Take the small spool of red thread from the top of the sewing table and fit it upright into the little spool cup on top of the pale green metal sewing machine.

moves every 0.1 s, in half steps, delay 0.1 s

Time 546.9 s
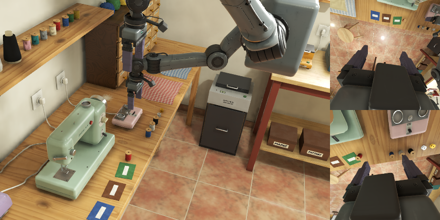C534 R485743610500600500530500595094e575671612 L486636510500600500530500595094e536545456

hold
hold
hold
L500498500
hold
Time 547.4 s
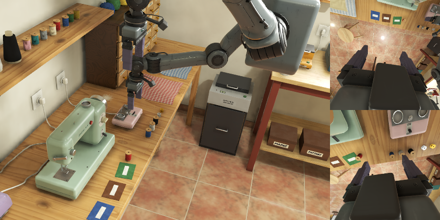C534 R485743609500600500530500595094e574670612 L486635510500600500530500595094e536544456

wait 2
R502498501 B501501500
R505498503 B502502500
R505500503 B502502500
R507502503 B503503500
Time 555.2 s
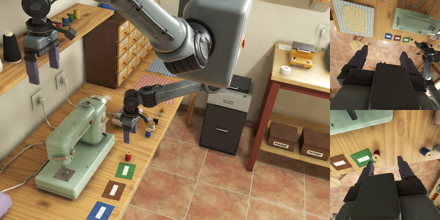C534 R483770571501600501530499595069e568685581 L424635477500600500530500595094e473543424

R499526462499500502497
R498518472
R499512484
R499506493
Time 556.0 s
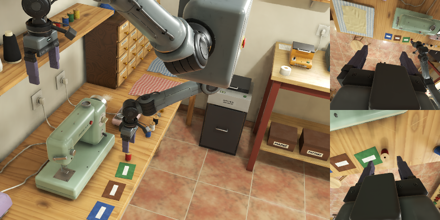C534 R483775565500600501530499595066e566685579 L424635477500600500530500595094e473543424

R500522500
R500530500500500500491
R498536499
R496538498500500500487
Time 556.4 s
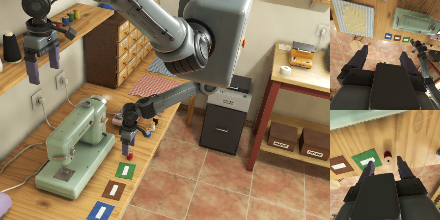C534 R483781565500600501530499595061e564685578 L424635477500600500530500595094e473543424

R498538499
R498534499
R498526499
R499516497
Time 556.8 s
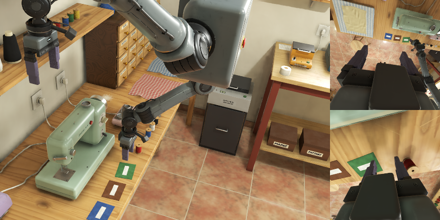C534 R483789564500600501530499595053e558685577 L424635477500600500530500595094e473543424

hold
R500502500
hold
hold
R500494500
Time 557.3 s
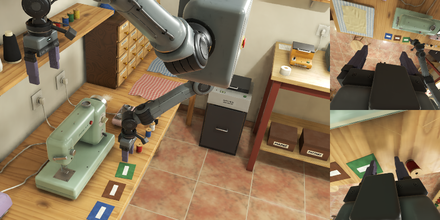C534 R482790564500600501530499595053e557685577 L424635477500600500530500595094e473543424

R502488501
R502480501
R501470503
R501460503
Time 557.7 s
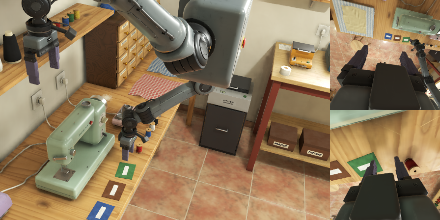C534 R483787564500600501530499595053e560685577 L424635477500600500530500595094e473543424

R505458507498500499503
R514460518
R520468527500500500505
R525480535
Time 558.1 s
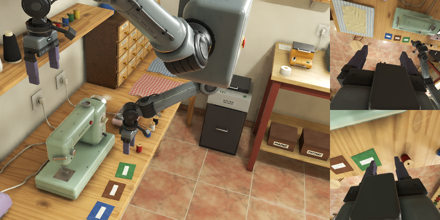C534 R484779566500600500530500595053e565685579 L424635477500600500530500595094e473543424

R530492539
R530502539
R526506537501500498503
R522504533
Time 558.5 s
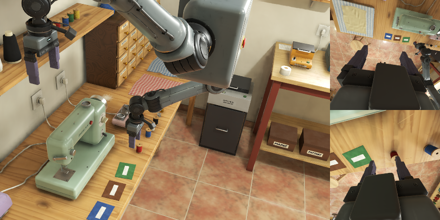C534 R490776575500600500530500595058e573684580 L424635478500600500530500595094e473543424

R520504527
R515504519
R509502513
hold
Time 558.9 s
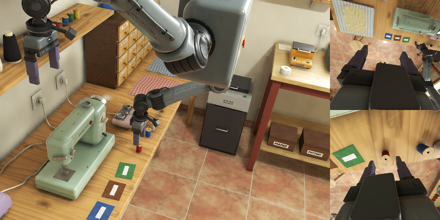C534 R495777581501600500530500595061e576683581 L424635477500600500530500595094e473543424

hold
R500500500
hold
R500502500
R501508498
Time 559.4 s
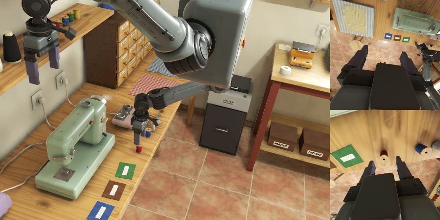C534 R495777582501600500530499595061e577683581 L424635477500600500530500595094e473543424

R501514498500500500494
R501524498
R501534498500500500490
R501538498
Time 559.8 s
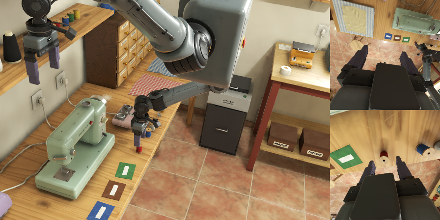C534 R495781581501600500530499595061e576684581 L424635477500600500530500595094e473543424

R499536497499500502497
R501528498
R500518500
R500508500
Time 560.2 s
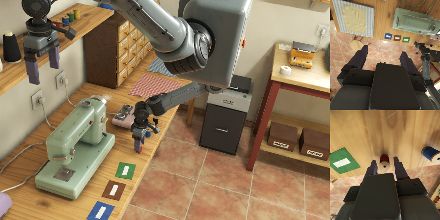C534 R495788581500600500530500595049e572684581 L424635477500600500530500595094e473543424

hold
hold
hold
R500500500500500500492
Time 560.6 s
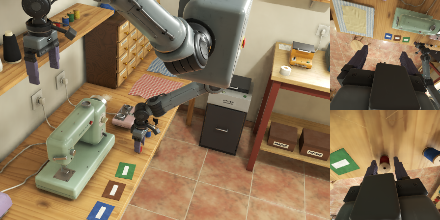C534 R495789581500600500530500595049e571684581 L424635477500600500530500595094e473543424

hold
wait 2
R500500500500500500492
hold
R500500500500500500492
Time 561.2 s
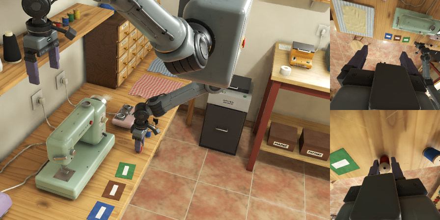C534 R495789581500600500530500595035e571684581 L424635477500600500530500595094e473543424

hold
R500500500500500500492
hold
hold
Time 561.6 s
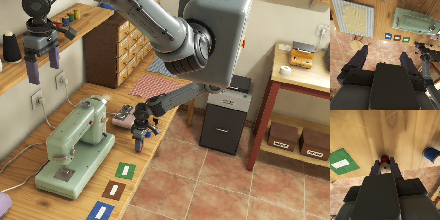C534 R495789581500600500530500595030e571684581 L424635477500600500530500595094e473543424

hold
Re498500514
R498500499e496500536
Re493500546
Re491498547
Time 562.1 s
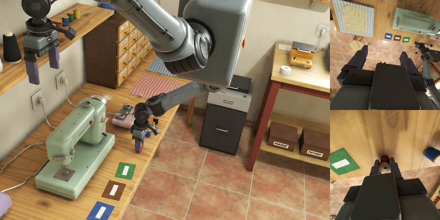C534 R495789580500600500530500595029e571684585 L424635477500600500530500595094e473543424

Re488496548
Re484494548
Re480494546
Re478492545
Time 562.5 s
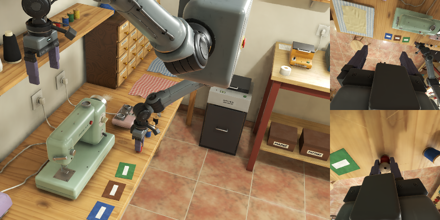C534 R495789581500600500530500595029e568683595 L424635477500600500530500595094e473543424

Re474492545
Re472490544
Re469488541
Re466486539
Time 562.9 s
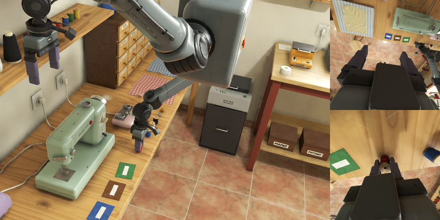C534 R495789581500600500530500595029e563681605 L424635477500600500530500595094e473543424

Re464486538
Re460486536
Re459484534
Re458482531
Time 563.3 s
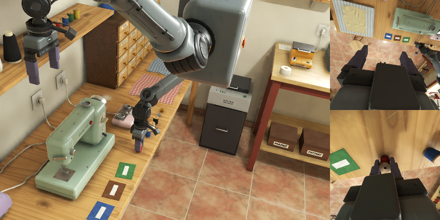C534 R495789581500600500530500595029e555678614 L424635477500600500530500595094e473543424

Re456480527
Re455480525
Re454480522
Re453478519
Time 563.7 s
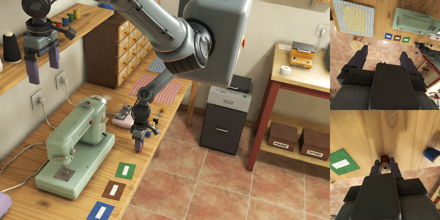C534 R495789581500600500530500595029e545674620 L424635478500600500530500595094e473543424

Re453478515
Re452478512
Re449478509
R501500498e451476505
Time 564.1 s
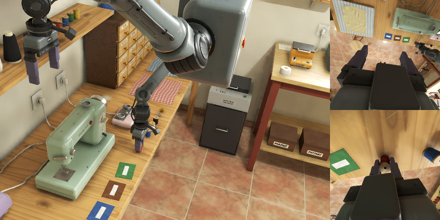C534 R495789581500600500530500595029e535669624 L424635477500600500530500595094e473543424

Re451476501
R500498500e462480501
R500492500
R501484498
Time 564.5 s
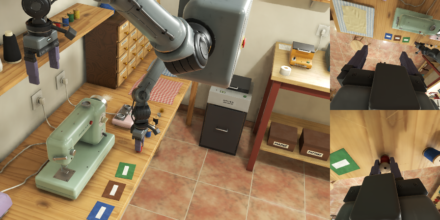C534 R495789581500600500530500595029e525664625 L424635477500600500530500595094e473543424

R501474498
R499462502
R501452503
R499446502e499476529
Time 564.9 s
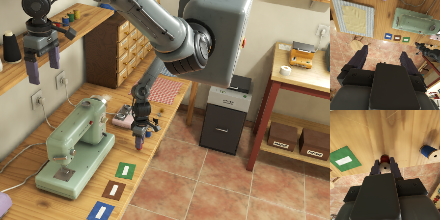C534 R496783581500600500530500595029e525661629 L424635477500600500530500595094e473543424

R500442500e496474527
R498434499
R498428499
R496422500
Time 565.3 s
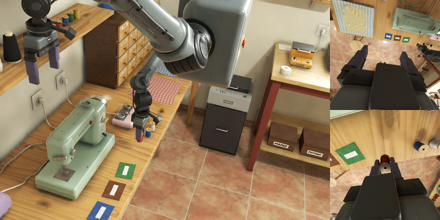C534 R495770581500600500530500595029e526655635 L424635477500600500530500595094e473543424

R496418500e493468523
R496414500
R494412499
R492412498e480466515
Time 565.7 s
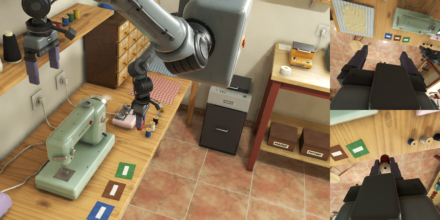C534 R495751581499600500530500595029e525648642 L424635477500600500530500595094e473543424

R490412497e468458511
R487414498e465456508
R484416497e455442505
R476422495e449436500
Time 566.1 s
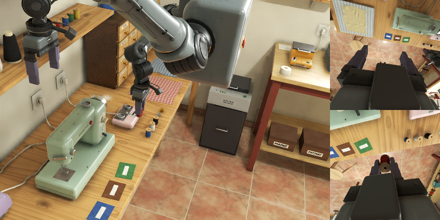C534 R492729580500600500530500595029e518636645 L424635477500600500530500595094e473544424

R469428496e450436493
R463438493e451434492
R456448490
R452460488
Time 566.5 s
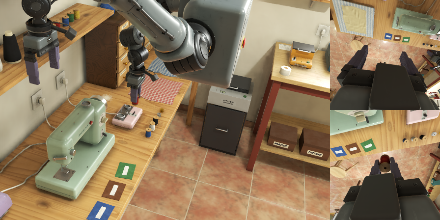C534 R486716579500600500530500595029e510625645 L424635477500600500530500595094e473543424

R452472488e467468482
R455482492e464460478
R461490494e469462481
R471496495e477476482
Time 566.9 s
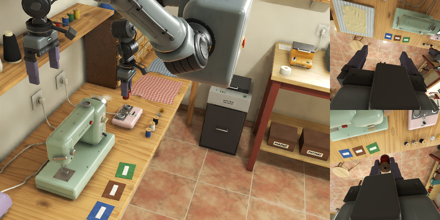C534 R475708577500600500530500595029e500615640 L424635477500600500530500595094e473543424

R480498495e487488489
R488498497
hold
R500500500
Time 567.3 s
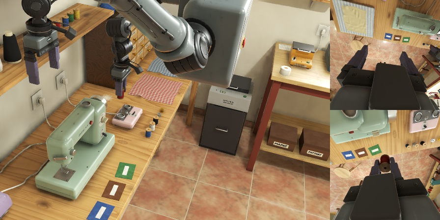C534 R471708576500600500530500595029e499613638 L424635477500600500530500595094e473543424

hold
hold
R494502499
R485502499
R475500497
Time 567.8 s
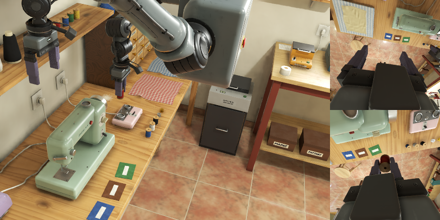C534 R470708576500600500530500595029e499614638 L424635477500600500530500595094e473543424

R465500494
R453500495
R447500494
R443500494
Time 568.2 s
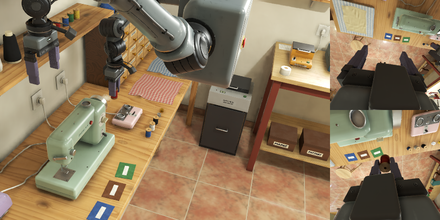C534 R463708575500600500530500595029e496614635 L424635477500600500530500595094e473543424

R439500493
R439500493
R439502493
R442502492e475492464
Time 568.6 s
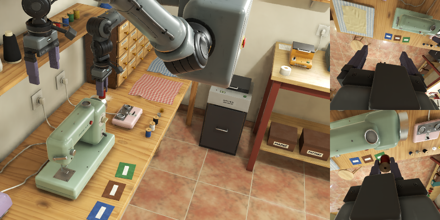C534 R449708573500600500530500595029e490614628 L424635477500600500530500595094e473543424

R445500494
R451500496
R461500497
R473500496
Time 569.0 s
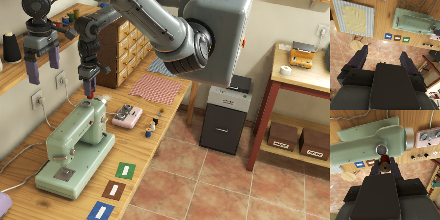C534 R437709572500600500530500595029e485613620 L424635477500600500530500595094e473543424

R483500498
R491502500
hold
hold
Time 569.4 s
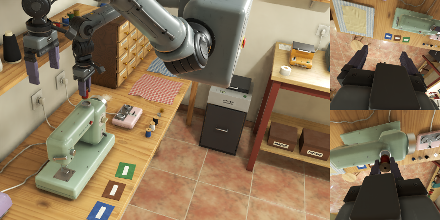C534 R433709571500600500530500595029e484613617 L424635477500600500530500595094e473543424

hold
hold
R501504498
R501510498
R501512498
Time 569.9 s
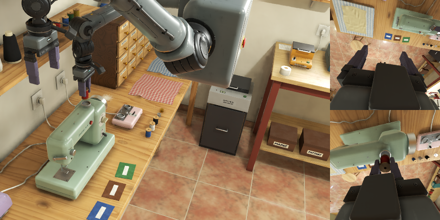C534 R433710571500600500530500595029e484613616 L424635477500600500530500595094e473543424

R500510500
R500510500
R501512498
R503512499
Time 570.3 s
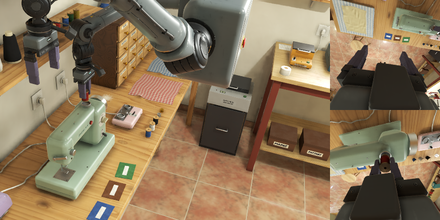C534 R433713571500600500530500595029e484615616 L424635477500600500530500595094e473543424

R502510501
R499508502
R500508500
R500508500
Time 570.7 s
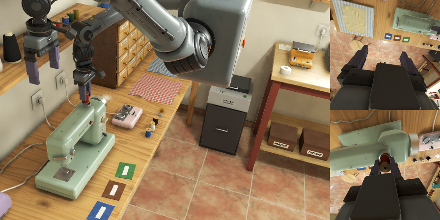C534 R433714571500600500530500595029e484616616 L424635477500600500530500595094e473543424

R500506500
R500506500
R500506500
R500506500
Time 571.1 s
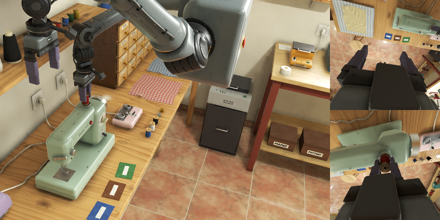C534 R433716571500600500530500595029e484617615 L424635477500600500530500595094e473543424

R498506499
R500506500
R500504500
R500504500
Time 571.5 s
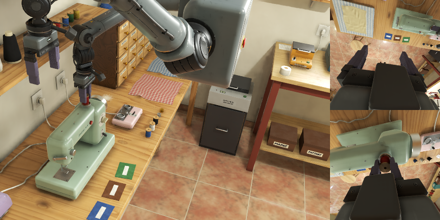C534 R433717571500600500530500595029e484618615 L424635477500600500530500595094e473543424

R500504500
R500504500
R500504500
R500504500
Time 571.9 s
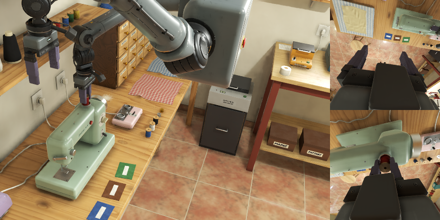C534 R433718571500600500530500595029e484618615 L424635477500600500530500595094e473543424

hold
R500500500
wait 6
R500502500
hold
R500504500
hold
hold
hold
hold
R500500500
hold
hold
hold
R500500500500500500527
hold
hold
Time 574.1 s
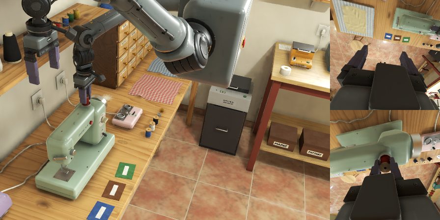C534 R433718571500600500530500595029e484618615 L424635477500600500530500595094e473543424

hold
hold
hold
hold
R500496500
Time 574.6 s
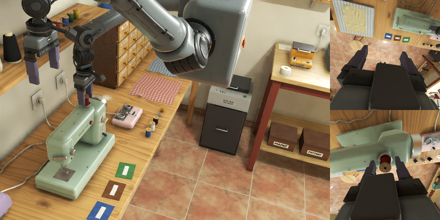C534 R433718571500600500530500595056e484618615 L424635477500600500530500595094e473543424

R500490500500500500505
R500480500
R500470500500500500510
R503460499
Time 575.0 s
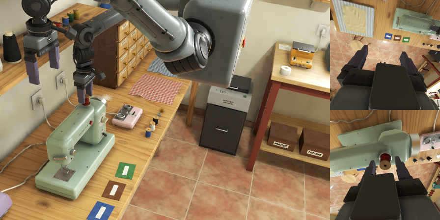C534 R433715571500600500530500595056e484617615 L424635477500600500530500595094e473543424

R509454500501500498510
R519454498
R531460495500500500507
R546470493e511476528
